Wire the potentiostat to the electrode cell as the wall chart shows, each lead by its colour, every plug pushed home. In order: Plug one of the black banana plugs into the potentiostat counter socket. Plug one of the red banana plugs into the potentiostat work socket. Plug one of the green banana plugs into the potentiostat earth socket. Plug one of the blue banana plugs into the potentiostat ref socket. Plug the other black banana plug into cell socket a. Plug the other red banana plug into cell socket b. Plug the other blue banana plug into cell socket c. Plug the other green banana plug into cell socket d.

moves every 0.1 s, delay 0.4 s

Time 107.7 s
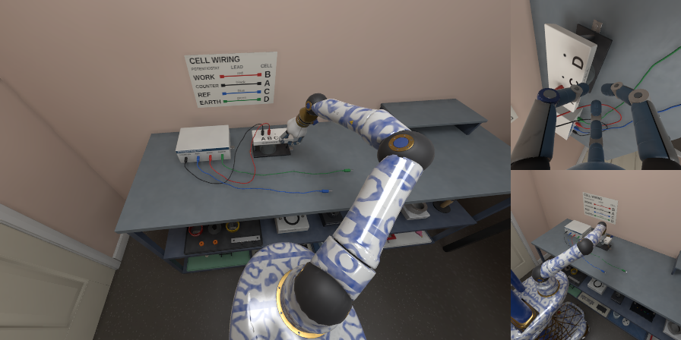C550 R539644414480592533492532406024t500480646i516509646m482511646e578569319

R514502472493491474500
R513503472492491474500
R513504471490492474500
R513506471489493474500
R514509470488493475500
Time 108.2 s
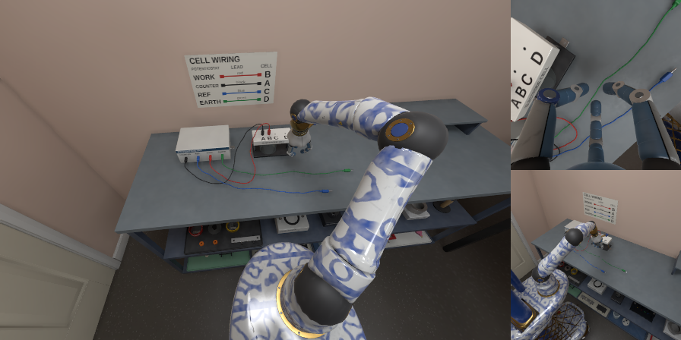C550 R548644399516595528519525405025t500480646i518510647m482511646e566554313

R514512470487494476500e486508515
R514518469486495476500e488515522
R513525471487495478500
R511534475489497483500
R508539480492499488500
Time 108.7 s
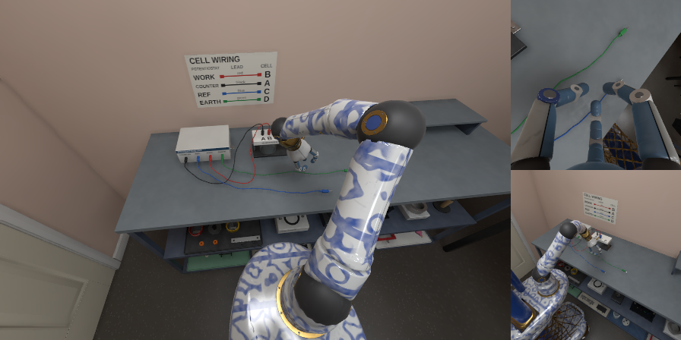C550 R556646384554582518538495408026t500479646i518510647m482511646e555550314

R505533488
R502523495
R501511498
hold
R500500500500499500500
